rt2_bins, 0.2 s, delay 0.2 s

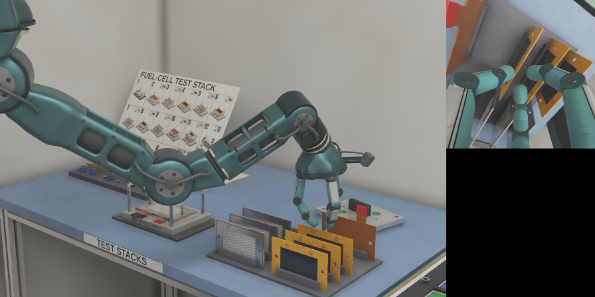R 645 -192 108, 5 -9 -99, -95 -32 -2, 20, tips 0 -19 153, 16 9 152, -16 9 153. Base. Camera -216 -1256 641, 49 83 -27, 86 -51 0

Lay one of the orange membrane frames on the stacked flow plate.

0 128 128 119 128 128 128 243 128 131 127 125 126 126 131 126 126 128 128 128
